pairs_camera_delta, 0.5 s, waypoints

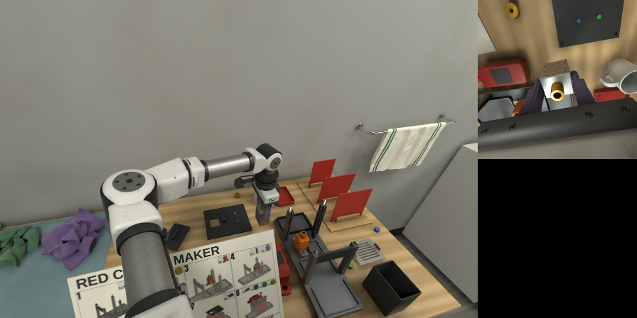R 84 179 736, 0 82 57, -30 -54 79, 43. Base. Camera 680, 0 -82 -57

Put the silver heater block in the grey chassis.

position x=+66 y=-73 z=+6 rotation rx=+0.3 ry=+0.9 rz=+0.5 grip=-10
